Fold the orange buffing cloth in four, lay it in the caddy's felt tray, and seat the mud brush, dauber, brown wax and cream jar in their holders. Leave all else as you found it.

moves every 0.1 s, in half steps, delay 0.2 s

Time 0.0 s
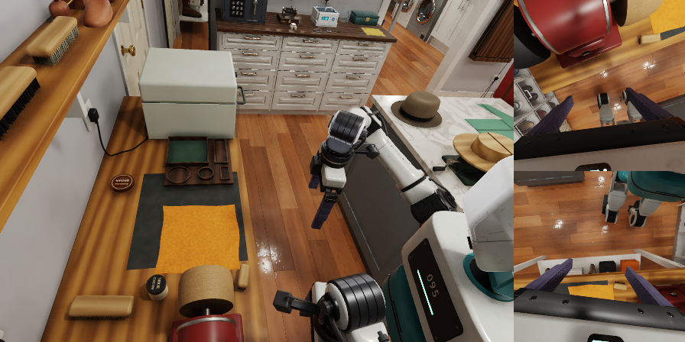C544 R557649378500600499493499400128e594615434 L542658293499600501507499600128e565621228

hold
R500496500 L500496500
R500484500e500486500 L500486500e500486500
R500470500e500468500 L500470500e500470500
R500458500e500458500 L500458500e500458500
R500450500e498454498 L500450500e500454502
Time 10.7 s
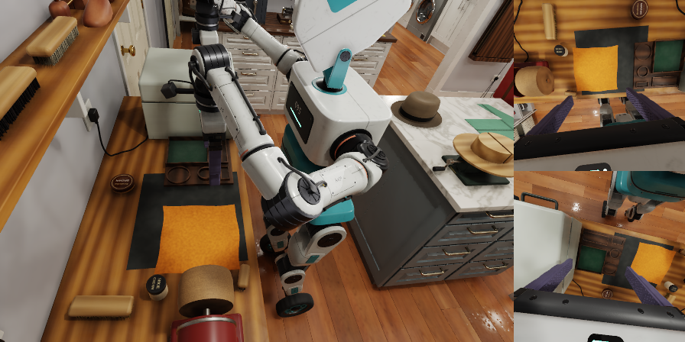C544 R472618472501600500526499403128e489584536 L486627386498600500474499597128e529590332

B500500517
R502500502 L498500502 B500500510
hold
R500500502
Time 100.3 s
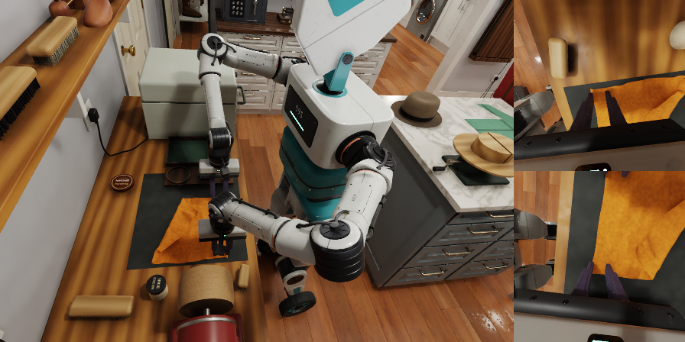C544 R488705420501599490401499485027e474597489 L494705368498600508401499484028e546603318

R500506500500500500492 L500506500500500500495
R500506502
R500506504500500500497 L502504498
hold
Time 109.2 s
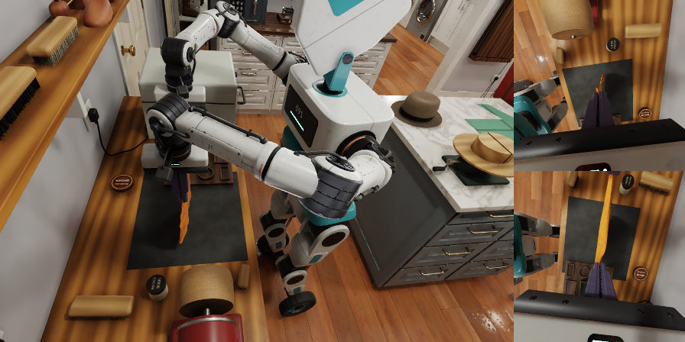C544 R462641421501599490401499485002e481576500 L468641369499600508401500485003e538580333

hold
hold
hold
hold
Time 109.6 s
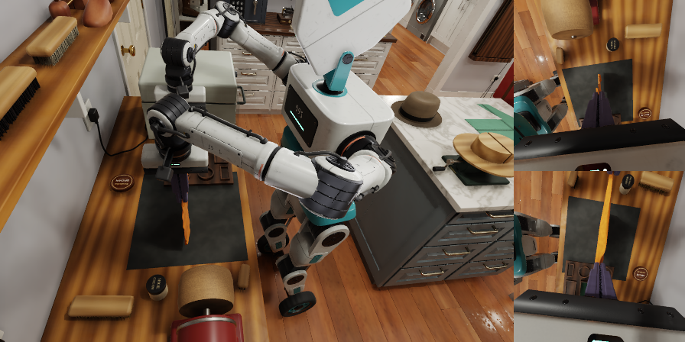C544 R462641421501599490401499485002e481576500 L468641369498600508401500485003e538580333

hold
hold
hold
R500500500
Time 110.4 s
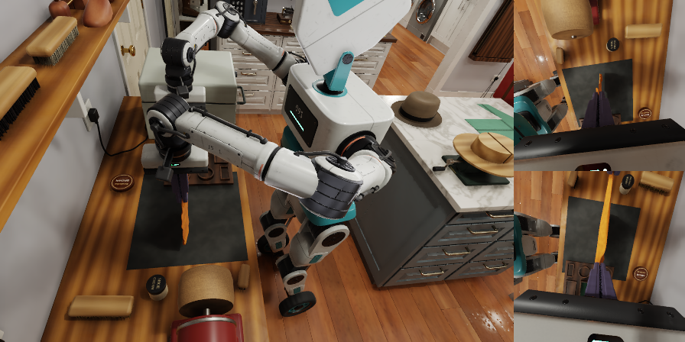C544 R462641421501599490401499485002e481576500 L468641369498600508401500485003e538580333

hold
hold
hold
hold
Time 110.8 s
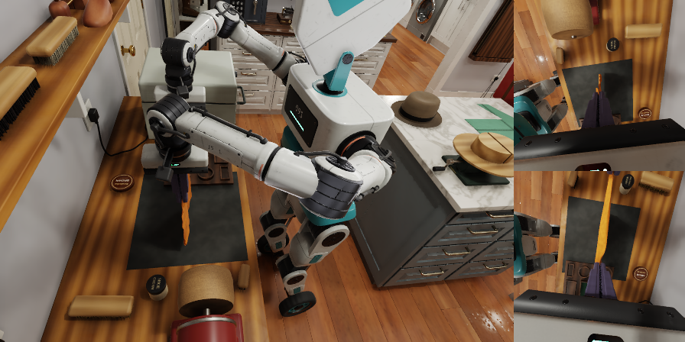C544 R462641421501599490401499485002e481576500 L468641369498600508401500485003e538580333

hold
hold
hold
hold
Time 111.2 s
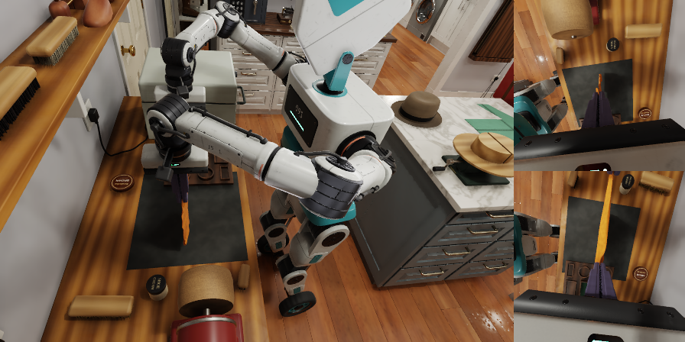C544 R462641421501599490401499485002e481576500 L468641369498600508401500485003e538580333

hold
hold
hold
hold
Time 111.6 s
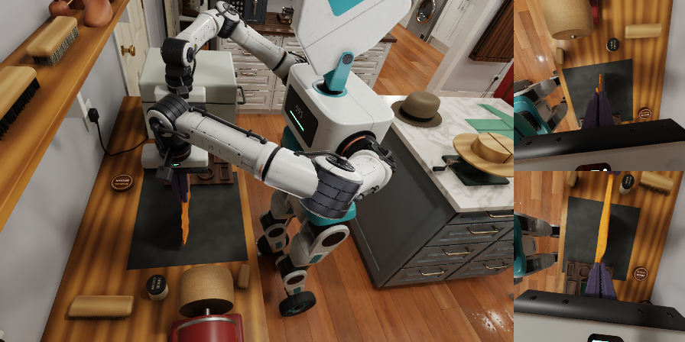C544 R462641421501599490401499485002e481576500 L468641369498600508401500485003e538580333

hold
hold
hold
hold
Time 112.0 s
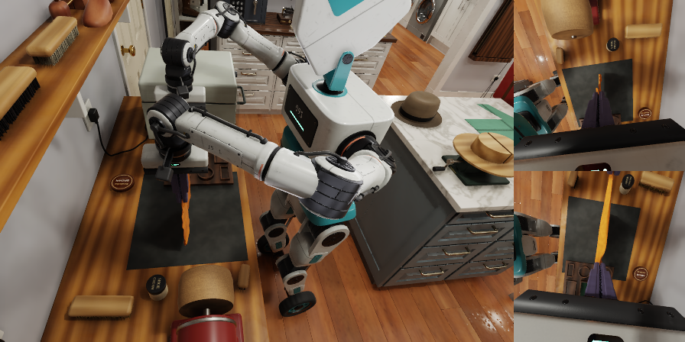C544 R462641421501599490401499485002e481576500 L468641369498600508401500485003e538580333

hold
hold
hold
hold
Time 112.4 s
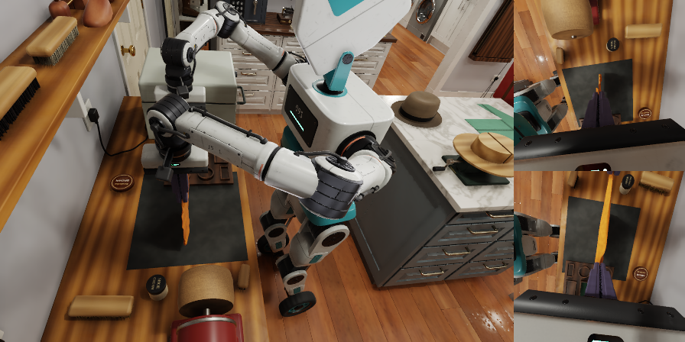C544 R462641421501599490401499485002e481576500 L468641369498600508401500485003e538580333

hold
hold
hold
hold
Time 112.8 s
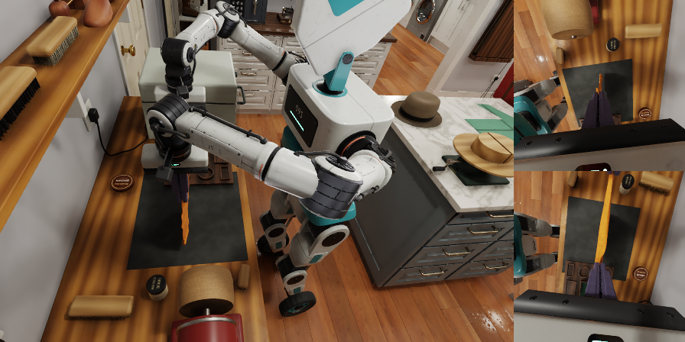C544 R462641421501599490401499485002e481576500 L468641369498600508401500485003e538580333

hold
hold
hold
R504516500e502498502 L502516498
R506534501 L504532500
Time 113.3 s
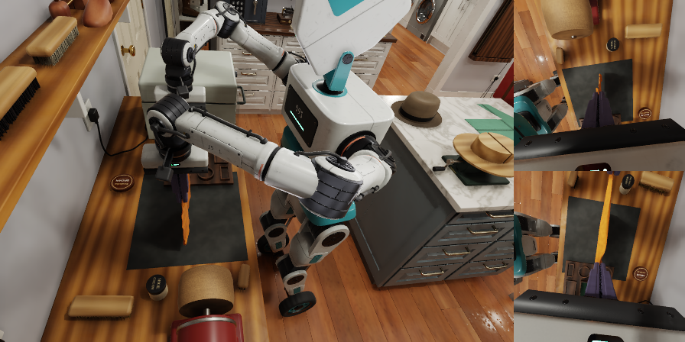C544 R462641421501599490401499485002e481576500 L468641369498600508401500485003e538580333

R512548501 L512548501
R520556504 L518554502
R530556505 L532556503e518512478
R542554504 L544556504
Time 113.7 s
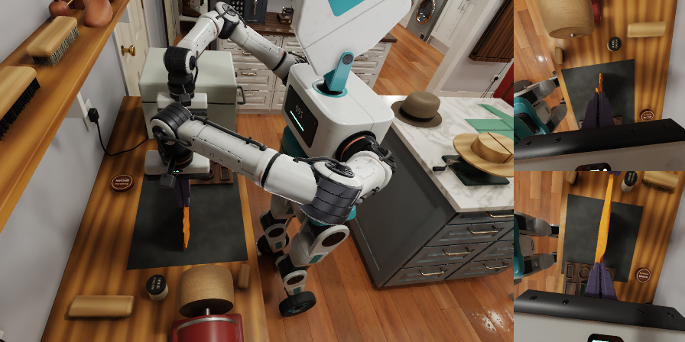C544 R463648421501599490401499485002e481577501 L469648369498600508401500484003e539582331

R552552507 L552552505
R558552508 L558552508
R560548508 L559550510
R562546508e500498498 L559550510
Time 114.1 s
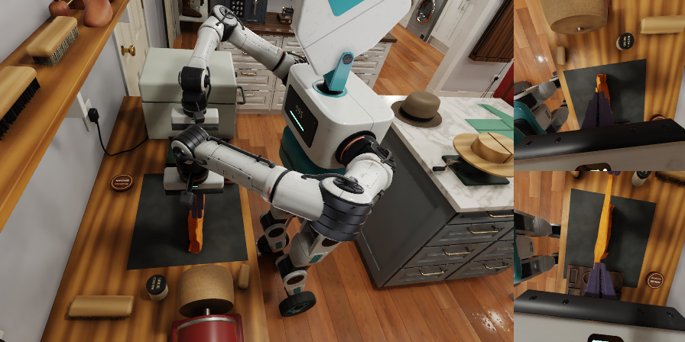C544 R474661423500599490401499485002e479580503 L480661370498600508401499485003e546586324

R561544510e502496496 L561546510
R560540508e501498492 L561544510e528510481
R556534508e499498490 L558538508e526506484
R552530507 L550528507
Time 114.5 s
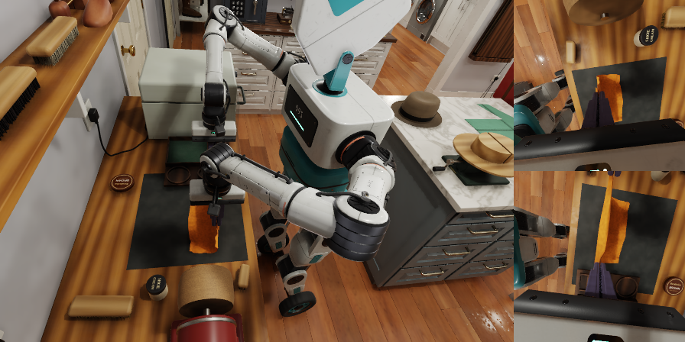C544 R485670424500599490401499485002e479579502 L491671372498600508401499485002e550589320

R540524506 L538520506
R528516505 L528516503
R518510504 L518510502
R512508503 L512506501
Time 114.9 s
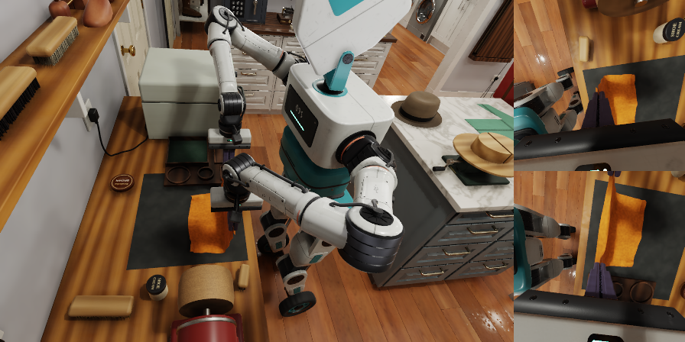C544 R497677426500599490401499485002e479579499 L503678374498600508401499484002e556591316

R506504503
hold
hold
R500500500 L500500500
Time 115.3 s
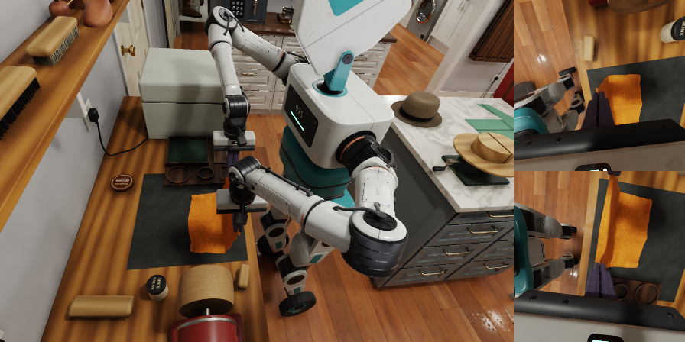C544 R499679426501599490401499485002e479579499 L505679374498600508401500485002e557591316

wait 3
R490504499 L492504497
R480510500 L480512496
R468520497 L468520495
R458528494 L458528494
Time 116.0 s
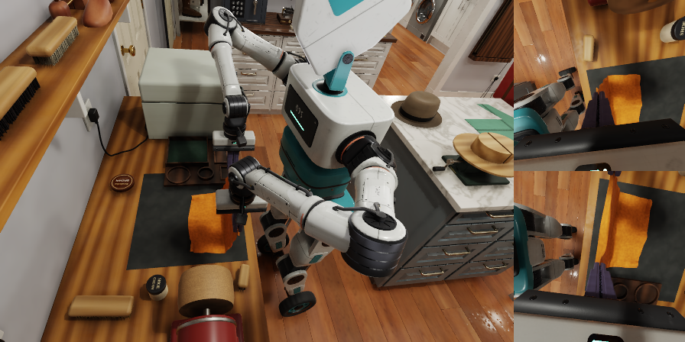C544 R498679426501599490401499485002e479580499 L504680374498600508401500484002e555592316

R450538493 L449538491
R446546495 L445544491
R444550494 L445548491
R442550494 L445548491e460522520
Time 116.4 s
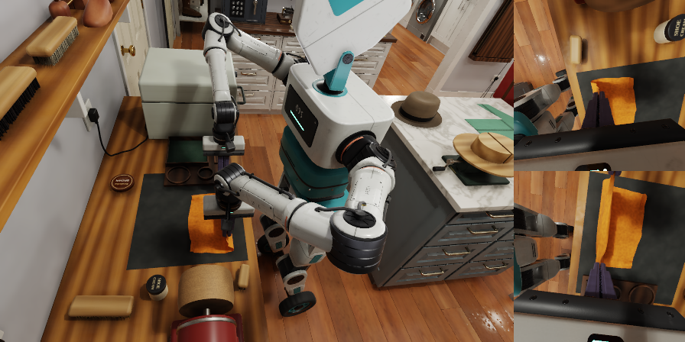C544 R490685425501599490401500485002e477585499 L496685373499600508401500485002e550594318

R444550492 L447548491e459518524
R450546495 L451544491e464522523
R458538496e495522487 L458536494
R466528495 L468526497
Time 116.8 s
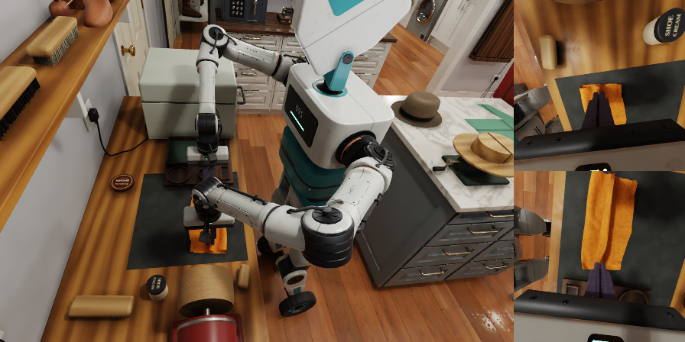C544 R476697423501599490401500485002e473596497 L482697371499600509401501485002e538601324

R476518496 L478518496
R484510496500500502514 L484512496500500502509
R492506499500500500510
hold
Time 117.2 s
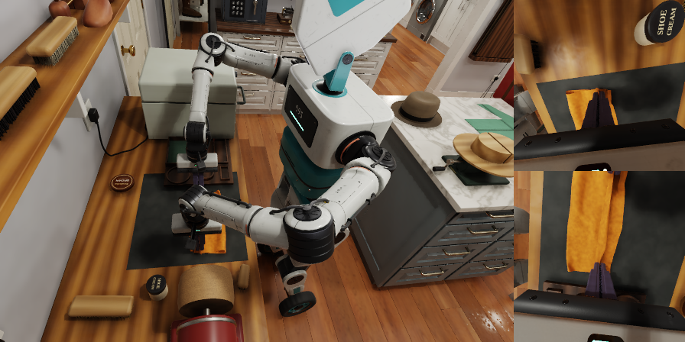C544 R470703422501599490401500485002e473599495 L476703370499600509401500485003e535604327

hold
L498500500
hold
R500498500500500502518 L500500500500500500518
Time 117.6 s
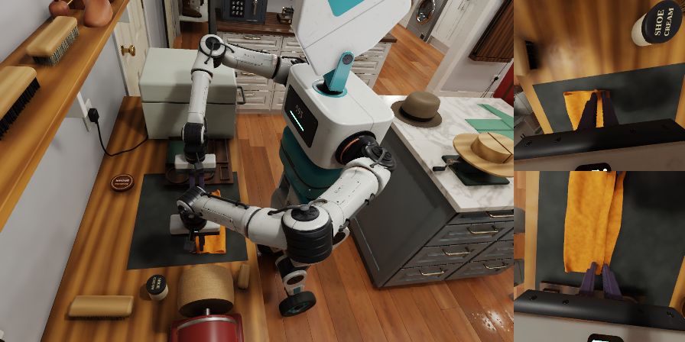C544 R469703422501599490401500485012e473599495 L475703370498600508401500485011e535604327

R498496500 L498498500
R494492497 L496492500
R494472497 L496466500498502500500
R498454500500496498500 L498438498496508500507
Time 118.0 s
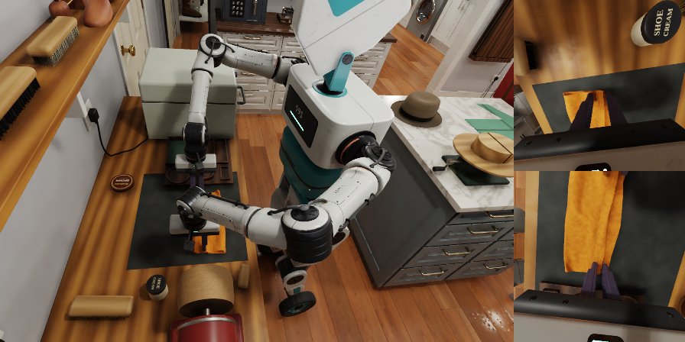C544 R469703422500599490401499485020e473599495 L475703370498600508401500485029e534604327

R504450496502476500500 L500414498492522499500
R507458489502452500504 L496406498488538499506e498450516
R512470479504442500500 L476414482482548500500
R515480471504440500500 L453432463480552502505
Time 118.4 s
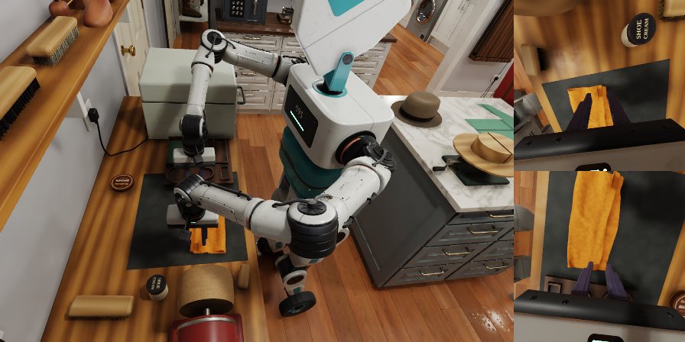C544 R469695422501600490403499477030e473595496 L474691369499600505400499492036e536599327

R515490467504440502500 L439462450481554504500
R517498466504440502504 L431486443481554506506
R517502466502440502500 L432498439481554508500e482504516
R515504467502442504500 L431500441483554510505
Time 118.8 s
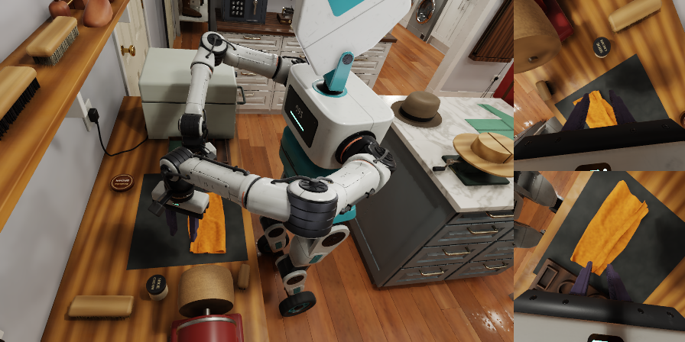C544 R472690416504600495426499433038e474597488 L464676361496600491406499535054e531593333

R515504467502442504500 L431498443485554513500
R518504464502440504504e508508459 L431498443484556515505
R517506466502440504500e510506459 L430500439486556517500
R516506463500442504500e510508461 L430500439488554517506
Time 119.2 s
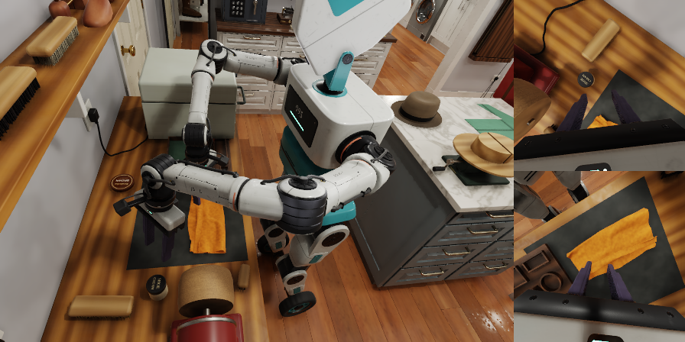C544 R475690410503600498457499410038e475599481 L451675350485598484425499566058e530594334

R518504460500444504500 L428500437490554519500
R518502462500448504500 L424500434492552519505
R512502477500468502500 L428506439494548518500
R505500492500490500505 L433512447496544518503
